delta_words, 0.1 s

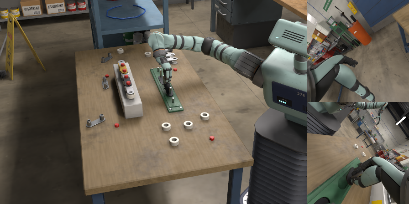R 26 869 1571, -4 99 -16, 38 -13 -92, 1, tips 13 32 104, 21 47 106, 5 44 106. L 486 668 879, 0 100 0, 68 0 73, 81, tips 13 10 103, 18 -89 104, 3 -90 105. Base. Camera 936, -2 53 85, 100 4 0

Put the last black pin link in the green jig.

R down 4 near 1 tipaway 0 close 1t502506498i498493497m500498499 L right 0 tipaway 0 B500500500
